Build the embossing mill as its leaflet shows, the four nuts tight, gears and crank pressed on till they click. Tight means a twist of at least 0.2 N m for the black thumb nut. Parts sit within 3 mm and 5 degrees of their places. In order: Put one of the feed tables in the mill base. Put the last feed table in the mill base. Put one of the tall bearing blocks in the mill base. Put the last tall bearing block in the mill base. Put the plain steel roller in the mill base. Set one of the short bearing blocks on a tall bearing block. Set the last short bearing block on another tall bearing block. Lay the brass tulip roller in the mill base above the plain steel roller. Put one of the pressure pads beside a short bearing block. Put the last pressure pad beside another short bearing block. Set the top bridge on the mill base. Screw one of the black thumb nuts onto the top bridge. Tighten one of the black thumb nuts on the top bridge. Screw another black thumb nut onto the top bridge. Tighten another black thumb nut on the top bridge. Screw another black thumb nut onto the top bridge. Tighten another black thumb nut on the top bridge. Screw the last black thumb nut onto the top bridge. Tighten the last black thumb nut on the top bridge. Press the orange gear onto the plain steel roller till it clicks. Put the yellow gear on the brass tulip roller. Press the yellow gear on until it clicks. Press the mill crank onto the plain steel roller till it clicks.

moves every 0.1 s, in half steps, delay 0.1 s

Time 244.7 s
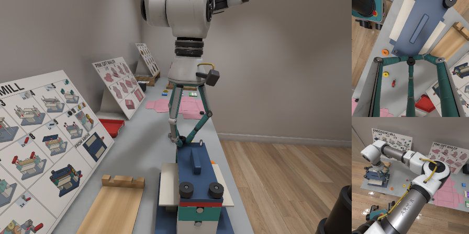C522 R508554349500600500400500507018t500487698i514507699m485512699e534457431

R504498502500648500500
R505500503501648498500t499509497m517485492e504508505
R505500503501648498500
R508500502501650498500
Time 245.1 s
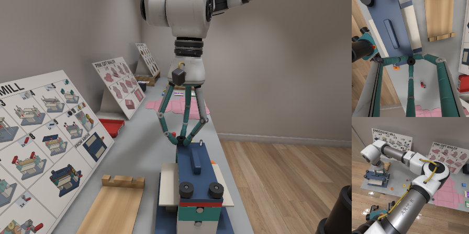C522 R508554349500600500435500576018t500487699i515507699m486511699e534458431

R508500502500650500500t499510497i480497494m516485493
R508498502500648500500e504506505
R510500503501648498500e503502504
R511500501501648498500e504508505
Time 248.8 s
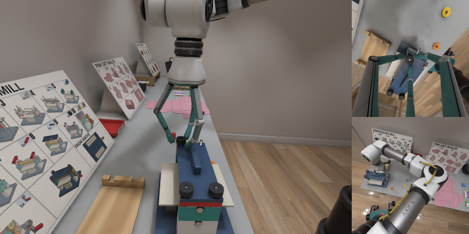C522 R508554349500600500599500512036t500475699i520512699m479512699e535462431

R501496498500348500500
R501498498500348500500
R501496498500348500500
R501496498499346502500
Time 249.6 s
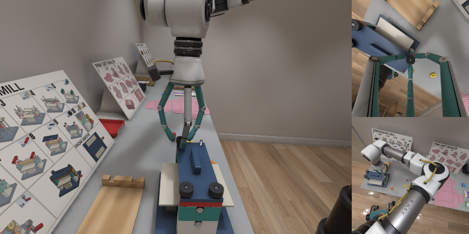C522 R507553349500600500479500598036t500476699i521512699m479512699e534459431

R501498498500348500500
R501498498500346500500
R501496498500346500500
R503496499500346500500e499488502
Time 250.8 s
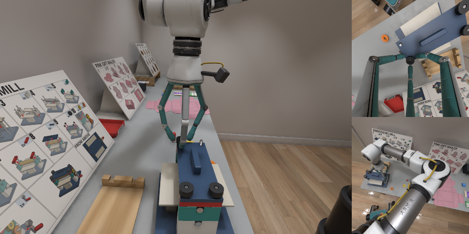C522 R507553349501600500415500447036t500476699i521512699m479512699e533456430

Rt500502500i498499500m502499500
Rt500505500i496498500m504497500
Rm504497500
Rt500504500i497498500m504498500
Rt500504500i497498500m504498500
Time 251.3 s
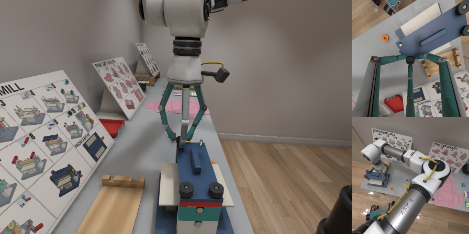C522 R507553349501600500415500447028t500480699i518510699m482510699e533456430

Rt500504500i497498500m505498500
R503498499499508502500t500499500i497498501m501500500
R503498499499546502500t500499500i497498501
R503498499500590500500t500505499i496498499m506496498
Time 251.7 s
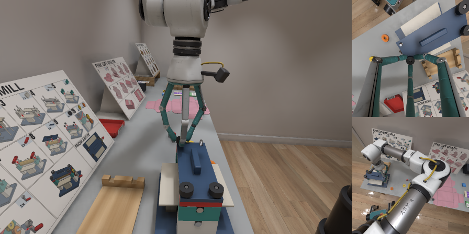C522 R507553349500600500415500447023t500482700i515509699m484509700e533456430

R503498499500626500500t500514496i486492494m517490494
R501498498500642500500t500515495i484492493m518489493e502504501
R501498498502650501500t500515495i480491492m520487492
R501496498500652500500t500515495i478492491m520485491
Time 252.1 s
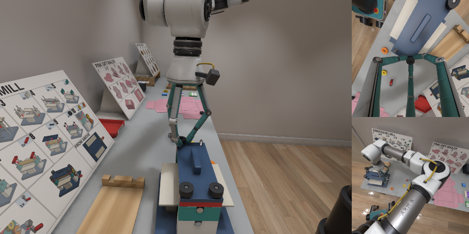C522 R507553349500600500400500501019t500484699i515505699m487510700e534457431

R501496498500654500500i478493491
R503496499500654500500t500517494i475492490m523483489
R503496499500654500500t500516494i477493491m521484490
R503496499500654500500t500518493i474492489m524482488e504506505
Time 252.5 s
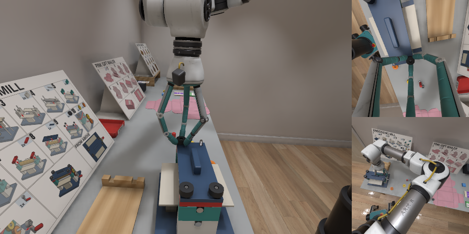C522 R507554349500600500433500574018t500485699i514505699m487510699e534458431

R503496499500654500500t500520492i471490487m527481486
R504496500500654500500t500518493i474492489m525482488
R504496500500654500500t500520493i471491488m527480487
R504496500500652500500t500517494i474493490m524482488e504506505
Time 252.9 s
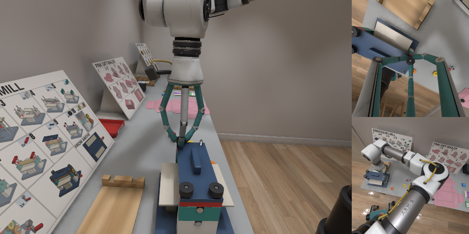C522 R507554349500600500510500600018t500485698i514506699m487510699e534460431

R504496500500652500500t500520493i471491488m527480487
R505496498500652500500t500521492i469490487m528479485
R505496498500654500500i469491487
R504496497500654500500e502504501
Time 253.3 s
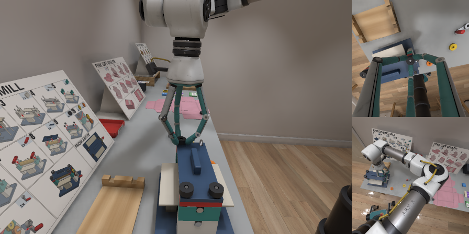C522 R507554349500600500580500560018t500485698i514506699m487509699e535461431

R504496497500654500500
R505496496500654500500
R505496496500654500500
R505496496500654500500
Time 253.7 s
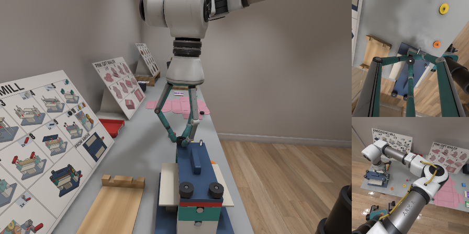C522 R507554349500600500598500481018t500485698i514506699m486509699e535462431

R503496495500654500500
R502496496500654500500i469492487
R502496496500652500500e504508502
R502496496500646500500
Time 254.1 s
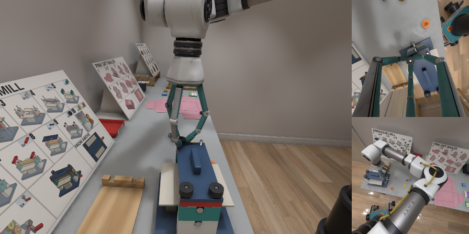C522 R507554349500600500552500415018t500485698i514506699m486509699e536464432

R500496496500608500500
hold
hold
hold
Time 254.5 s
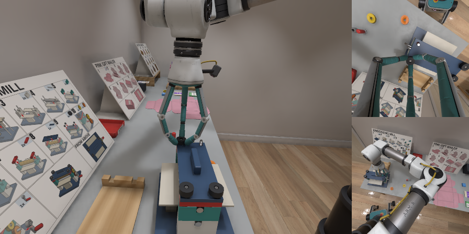C522 R507554349500600500491500400018t500485698i513507699m486509699e536465431

hold
Ri469493487m529480485
Rt500516495i477493492m523485490
Rt500505498i492498497m508495497
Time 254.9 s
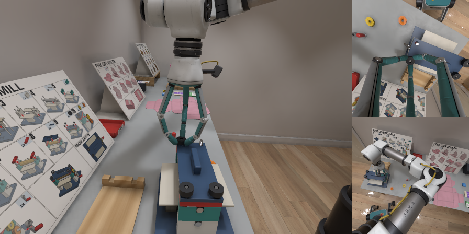C522 R507554349500600500487500401018t500485698i513507699m486509699e536465431

R499496497499490502500t500499500i501500500m499500500
R501496498499450502500t500499500i501501500m499500500
R501496498500406500500t500499500i501501500m498501500
R501498498500372500500t500499500i501502500m498501500
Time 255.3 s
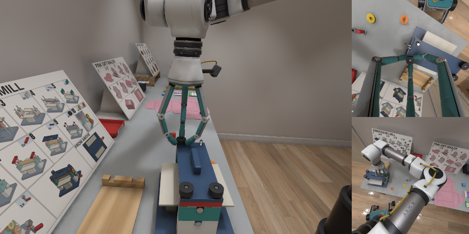C522 R507554349500600500499500400023t500482699i516507699m484509700e536465431

R502498496500356500500t500495500i505503500m495503500e497486501
R503498499500350500500t500493500i505504500
R503496499499348502500t500495500i504503500
R503498499500348500500
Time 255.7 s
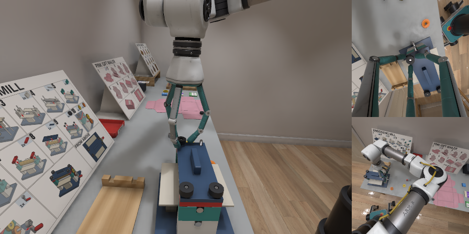C522 R507554349500600500569500427034t500476699i520511699m480512700e535463431

R503498499499348502500
R503498499502348501500t500500501
R503498499501346503500e498484504
R503496499500346500500
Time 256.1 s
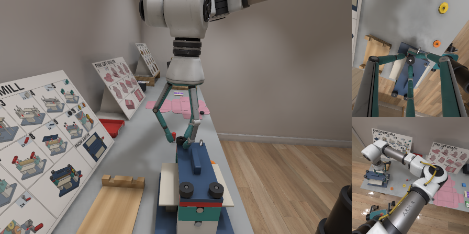C522 R507554349500600500600500501036t500475699i521512699m479513700e535462431

R503496499500346500500
R503498499500348500500
R503498499500348500500
R504498497500348500500
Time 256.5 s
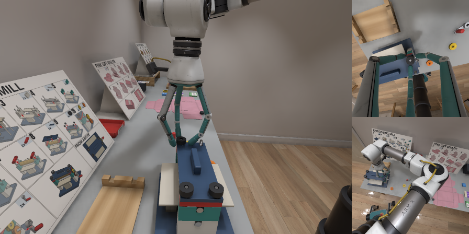C522 R507554349500600500567500575036t500475700i521512699m479513700e534460431

R503496499500346500500
R503498499499346502500e499486502
R503498499499346502500
R503498499500348500500
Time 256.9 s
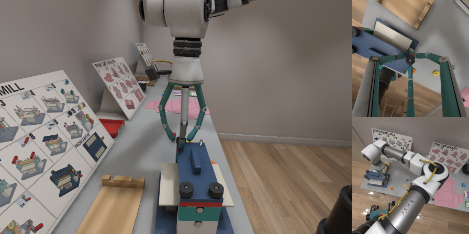C522 R507554349500600500490500599036t500475700i521512699m479513700e534459431

R503498499500348500500
R503498499500348500500
R503496499500346500500
R503496499500346500500
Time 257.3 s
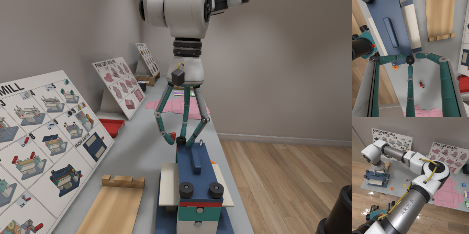C522 R507554349500600500420500560036t500475700i521512699m479513700e534458431

R504496497500346500500e499490502
R504498497500348500500
R503498499500354500500
R503498499500394500500
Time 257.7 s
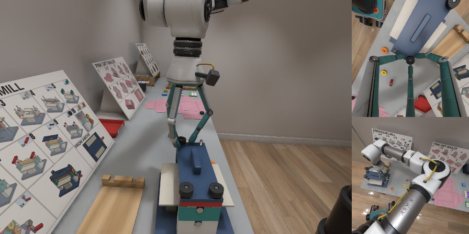C522 R507554349500600500402500481036t500475700i521512699m479513700e533457430

R503498499500438500500
hold
hold
hold
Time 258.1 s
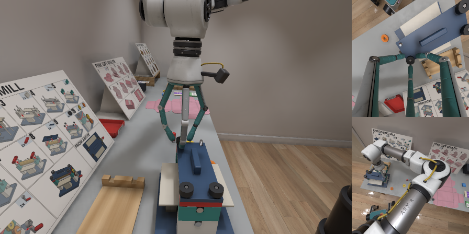C522 R507554349500600500415500447036t500475700i521512699m479513700e533456430

hold
Rt500504500i498499500m503498500
Rt500506500i496498500m505497500
Rt500506500m505497500
Rt500506500i496498500m505497500
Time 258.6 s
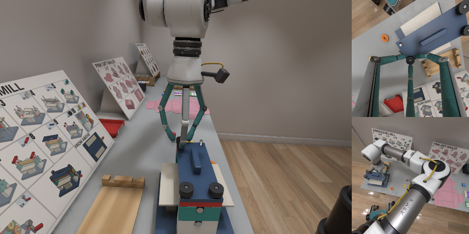C522 R507554349500600500415500447030t500479700i519511699m482511700e533456430

Rt500506500i496498500m505497500
Rt500501499i496498500
R503498499500506500500t500500499i496498500m500499499
R501498498500546500500t500510496i490494496m511493495
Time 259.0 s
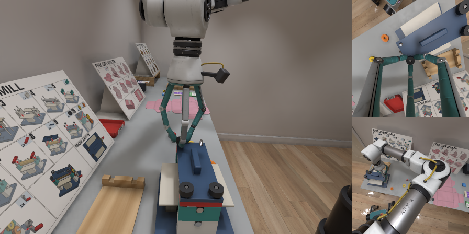C522 R507554349500600500415500447022t500483700i516509700m485509700e533456430

R503498499500590500500t500520493i480489491m522487490
R503498499502626501500t500520494m522486491e503502504
R503496499502644501500t500518494i480490492
R501496498500650500500
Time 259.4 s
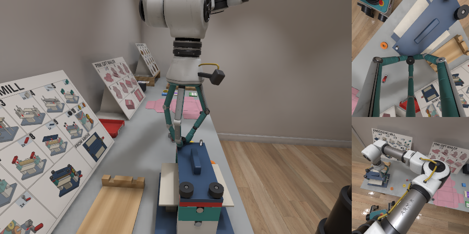C522 R507554349500600500402500481019t500485699i515508699m487510699e534457430

R501496498500652500500m519484492
R503496499500654500500t500518494i478489491m520483491
R503498499500654500500t500521493i475487489m523481489e504506505
R503498499500654500500
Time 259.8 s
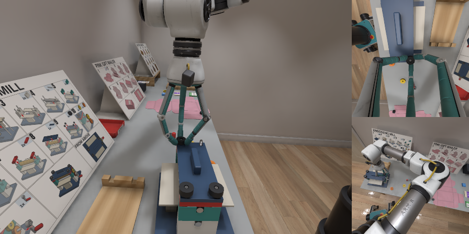C522 R507554349501600500419500558019t500485699i514508699m488510699e534458430

R503496499500654500500t500523492i473485488m526479487
R503496499500654500500t500524491i472484487m527479486
R503496499502654501500
R503496499502652501500m527478486e503506504
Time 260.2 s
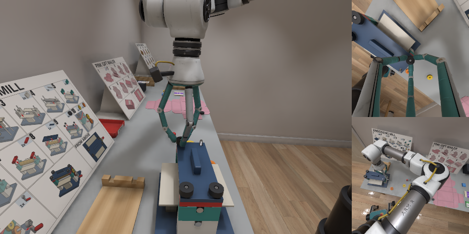C522 R507554349501600500489500599018t500485699i514508699m487509699e534459431

R503496499502652501500
R503496499500654500500
R503496499500654500500
R503498499500654500500
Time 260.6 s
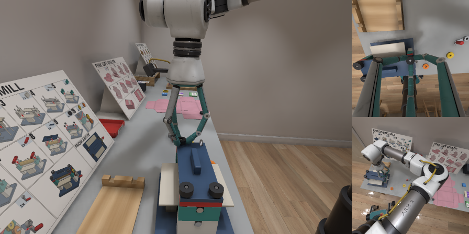C522 R507554349500600500566500575018t500485699i514508699m487509699e535460431

R503496499500654500500e504506502
R503496499500654500500
R503496499500654500500m526477486
R504496497500654500500
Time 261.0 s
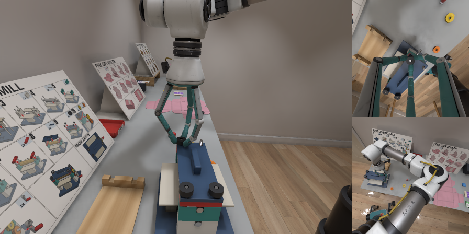C522 R507554349500600500600500502018t500485699i514509699m487509699e535462431

R504496497500654500500
R504498497500654500500e504508502
R501498498500652500500
R501496498500652500500
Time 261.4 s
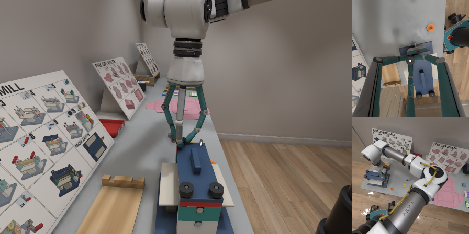C522 R507554349500600500569500427018t500485699i513508699m487509699e536464432

R501496498500646500500
R501496498500608500500
R503496499500564500500
Ri473483487m526477486
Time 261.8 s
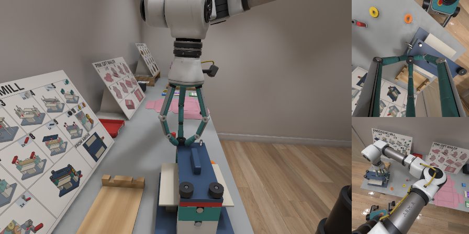C522 R507554349500600500499500400018t500485699i514508699m487509699e536465432

hold
hold
hold
R503496499500498500500t500518494i479487491m520483490
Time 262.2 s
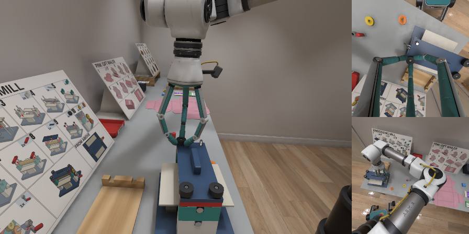C522 R507554349500600500487500401018t500485699i514508699m487509699e536466432

R503496499500490500500t500506498i493495497m507494497
R503496499500452500500t500499500i501500500m499500500e499490502
R503498499500408500500t500499500i501501500m499501500
R501498498500372500500t500498500i501501500m499501500
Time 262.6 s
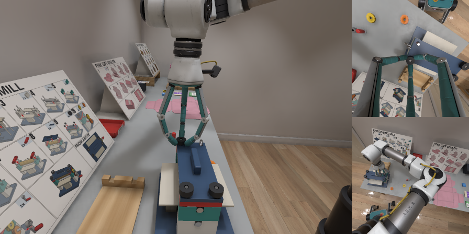C522 R507554349500600500499500400022t500483699i515509699m485509700e536465432

R503498499500356500500t500498500i501500500m499501500
R501498498500350500500t500495500i505502500m495503500
R504498497502348501500t500495500i505502500m495503500e497488501
R504498497502348501500t500496500m496502500
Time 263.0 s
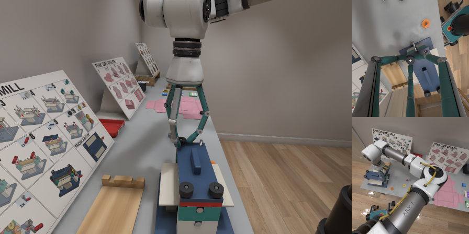C522 R507554349500600500569500427030t500479699i518511699m482511700e536464431

R504498497500346500500
R503498499500346500500
R503496499500346500500
R503496499499348502500e500488504
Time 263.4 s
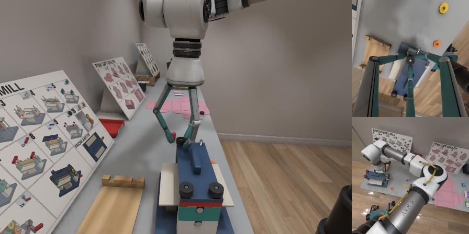C522 R507554349500600500600500502035t500476699i521512699m479513700e535462431

R503496499500348500500
R503498499500348500500
R503498499500346500500
R503498499500346500500
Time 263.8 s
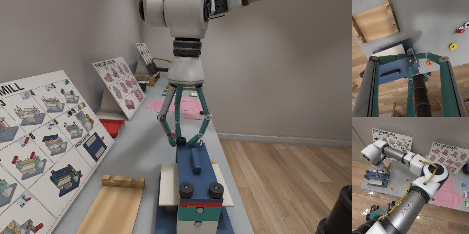C522 R507554349500600500567500575035t500476699i521512699m479513700e534461431

R503498499500346500500e500488504
R503496499500348500500
R503496499500348500500
R503498499500348500500
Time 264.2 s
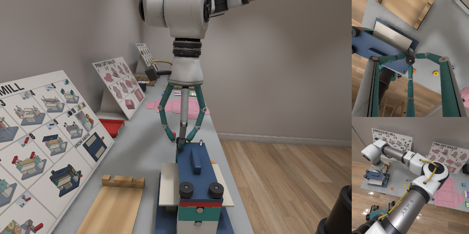C522 R507554349500600500490500599035t500476699i521512699m479513700e534459431

R503498499500346500500
R503498499500346500500e499488502
R503498499500346500500
R504496497500348500500
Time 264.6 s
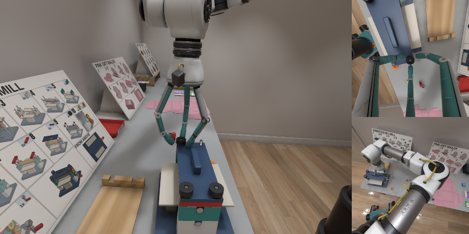C522 R507554349500600500419500559035t500476699i521512699m479513700e534458430

R504498497500348500500
R503498499500348500500
R503498499500354500500
R503496499500392500500
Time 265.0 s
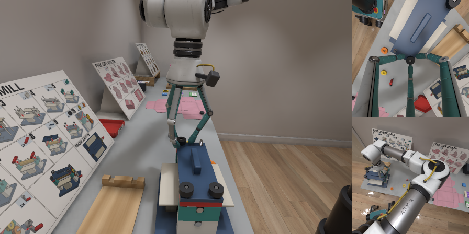C522 R507554349500600500402500481035t500476699i521512699m479513700e533457430

hold
hold
R503498499500490500500
hold
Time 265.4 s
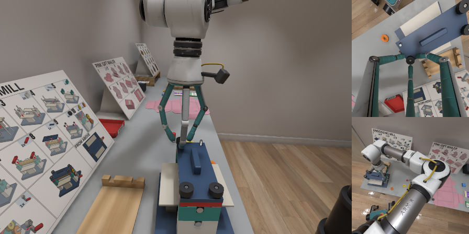C522 R507554349500600500415500447035t500476699i521512699m479513700e533456430

hold
hold
Rt500502500i498499500m503498500
Rt500505500i496498500m505497500
hold
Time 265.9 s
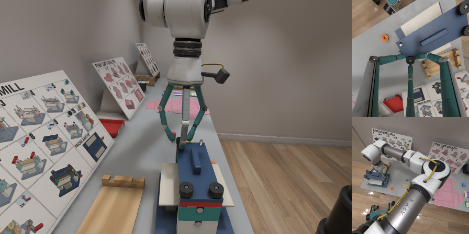C522 R507554349500600500416500446033t500477699i520512699m481512700e533456430

Rt500505500i496498500m505497500
Rt500505500i497498500m505497500
Rt500505500i497498500m501499499
R503498499500508500500t500499500i496498500m500499499
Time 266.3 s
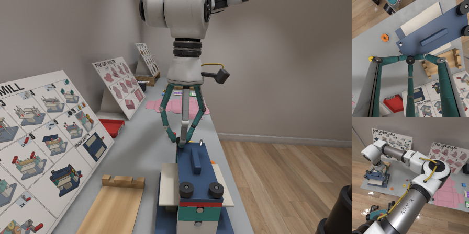C522 R507554349500600500416500446022t500483700i516509699m485509700e533456430

R503498499500544500500t500505498i494497498m508495497e501496503
R501498498500588500500t500513495i485491494m519488493
R503498499500622500500t500518494i480489492m523486491
R504498497500638500500i480490492
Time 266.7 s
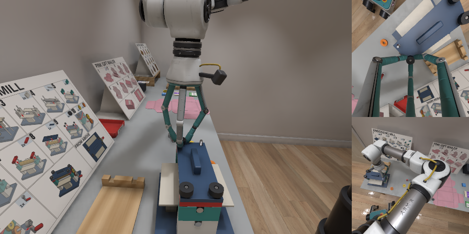C522 R507554349500600500404500471020t500484699i515508699m487509699e533456430

R504498497500644500500m520487492
R502496496500646500500i479490492
R502496496500648500500e504506505
R501498498500648500500t500517494i478489491m522486491
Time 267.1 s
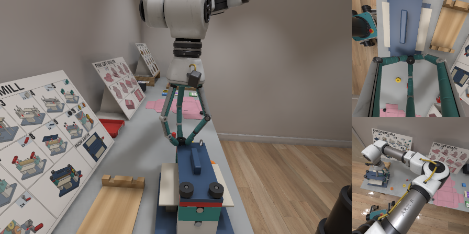C522 R507554349500600500411500546019t500485699i514508699m486508699e534458431

R501498498500648500500t500516495i480489492m521487492
R501498498500648500500
R501498498500648500500t500518494i477488490m524486490e503502504
R501498498500648500500t500520492i474486488m527485487
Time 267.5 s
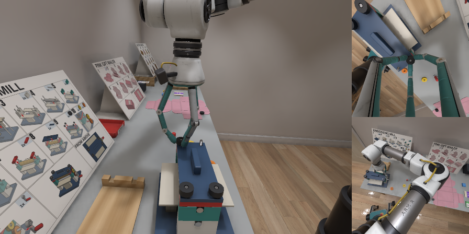C522 R507554349500600500471500596019t500485699i514508699m486508700e534459431

R501498498502648501500t500522491i471484486m530483486
R503496499502648501500
R502496501500648500500
R502496501500648500500t500521492
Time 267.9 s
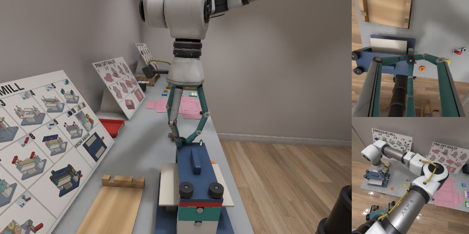C522 R507554349500600500549500587018t500485698i514508699m487508699e534460431

R502496501500648500500t500518494i475486489m525485489
R502496501500648500500t500520493i472485487m528484487
R503496499500648500500t500522492i471484486m530483486e504506505
R504498500500648500500
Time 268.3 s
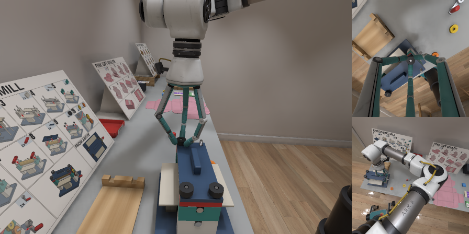C522 R507554349500600500597500526018t500485698i514508699m487508699e535462431

R504498500500648500500
R504496500500648500500t500518494i475487489m525485489
R504496500501648498500t500520492i471487487m527483487e504508502
R504498500501642498500t500522492i468487486m527482487
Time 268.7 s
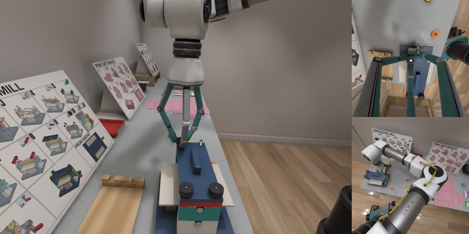C522 R507554349500600499586500448019t500485699i516507699m488509699e535463432

R504498500501604498500m527481487
R507496499500562500500i468489486m525480487
R507496499
Rt500521492i466490486m523478487
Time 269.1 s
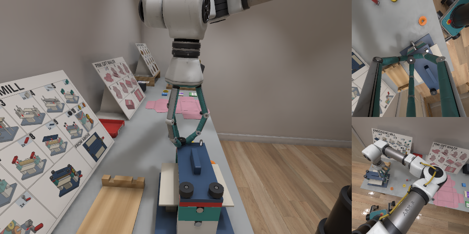C522 R507554349500600500547500412018t500485698i517506699m490510699e536464431

hold
Ri465491486m522477487
R507496499500504500500
R507496499500526500500i465492485m522476487
R507496499500550500500
